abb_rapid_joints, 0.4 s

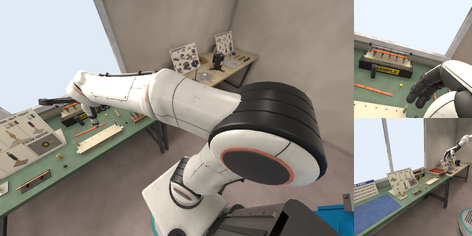R joints -22 -16 123 -31 38 46, 545 183 357, 13 27 -95, 97 -25 6, 67, tips 22 21 177, 34 109 178, 9 111 178, -14 57 94, -30 55 84. Torso joints 512. Base. Head -39 50. Camera 1 109 794, 50 -40 -76, -62 -78 0
MoveAbsJ [-21.8,-16.4,123.1,-31.0,38.1,45.7], vmax, fine, tool0;
g_MoveTo 67.3;
Set_thumb [21.6,21.4,176.6];
Set_index [33.6,108.7,178.2];
Set_middle [8.7,111.4,178.0];
Set_ring [-14.5,57.0,94.2];
Set_little [-30.0,55.2,84.3];
Set_torso [511.6];
Set_base [0.0,0.0,0.0];
Set_head [-38.5,49.8];

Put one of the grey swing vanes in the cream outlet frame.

MoveAbsJ [-14.3,-7.0,116.1,-20.2,45.9,3.9], vmax, fine, tool0;
g_MoveTo 34.3;
Set_thumb [21.6,36.6,176.6];
Set_index [33.6,88.0,178.2];
Set_middle [8.7,91.3,178.0];
Set_ring [-14.6,57.3,93.8];
Set_little [-29.5,55.1,84.3];
Set_base [-0.1,0.0,0.0];
